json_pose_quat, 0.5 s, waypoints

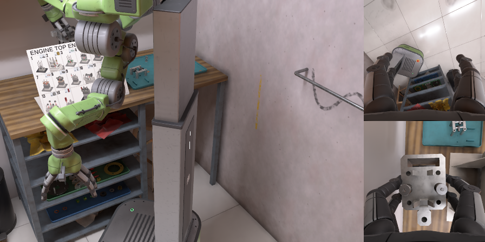R 591 -470 1047, -27 -33 -91, -76 65 -1, 75, tips 18 -47 146, 18 44 146, -18 44 146, -18 -47 147. L 97 468 924, 0 0 -100, 93 37 0, 126, tips 18 74 147, 18 -74 147, -18 -74 147, -18 74 147. Base. Camera -445 1278 1782, 20 -82 -54, -97 -25 2
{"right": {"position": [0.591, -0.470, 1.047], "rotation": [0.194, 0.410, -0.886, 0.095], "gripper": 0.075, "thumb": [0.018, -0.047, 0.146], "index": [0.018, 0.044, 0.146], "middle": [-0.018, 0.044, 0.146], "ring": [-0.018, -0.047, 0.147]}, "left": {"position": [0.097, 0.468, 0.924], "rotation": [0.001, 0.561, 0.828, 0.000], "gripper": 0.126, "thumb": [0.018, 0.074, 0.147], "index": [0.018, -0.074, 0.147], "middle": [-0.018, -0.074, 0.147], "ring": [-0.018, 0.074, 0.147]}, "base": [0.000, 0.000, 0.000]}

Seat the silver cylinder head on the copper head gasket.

{"right": {"position": [0.590, -0.470, 1.030], "gripper": 0.060, "thumb": [0.019, -0.014, 0.140], "index": [0.018, -0.003, 0.132], "middle": [-0.018, -0.003, 0.132], "ring": [-0.018, 0.002, 0.133]}, "left": {"position": [0.096, 0.468, 0.924], "rotation": [0.002, 0.560, 0.828, 0.001]}}
